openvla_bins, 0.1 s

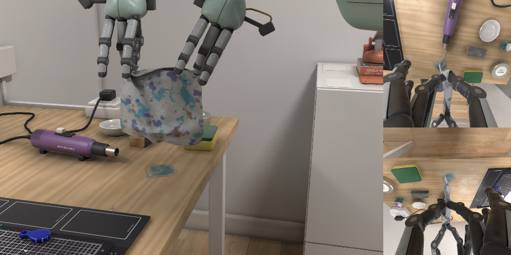R 15 -113 875, -40 87 29, -18 23 -96, 0, tips 0 -12 144, 23 80 144, 0 6 145, -23 80 144. L -119 -126 906, 0 95 31, 25 -30 92, 0, tips 0 10 146, 23 -77 145, 0 -5 148, -23 -78 145. Camera 366, -1 -95 -31

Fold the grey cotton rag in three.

128 128 128 128 128 128 0 128 128 128 128 128 128 128 128 128 128 128 128 128 128 128 128 128 128 0 128 128 128 128 128 128 128 128 128 128 128 128
